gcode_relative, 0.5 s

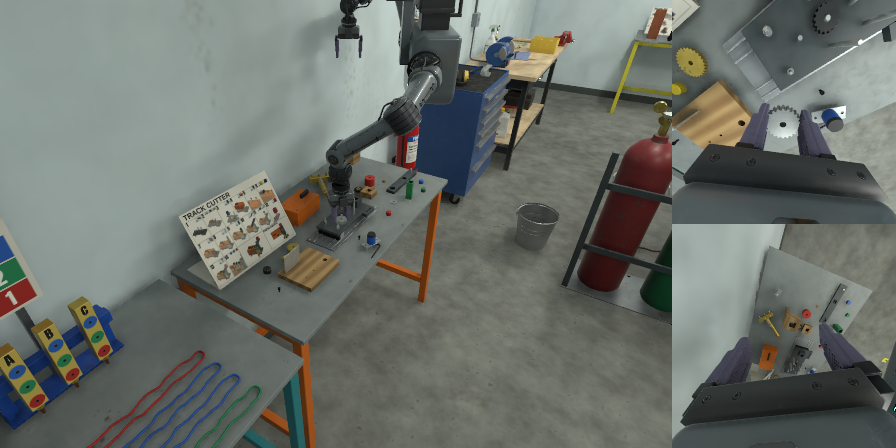R 340 -219 593, 0 0 -100, -100 0 0, 94. L 352 454 134, 1 0 -100, -96 -29 -1, 41. Base. Camera 286 1860 1079, 5 -82 -57, -100 -5 -1

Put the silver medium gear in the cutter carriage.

T2 G91 G1 X-11.0 Y-113.5 Z33.6 A-0.2 B0.1 C-4.8 S31.1
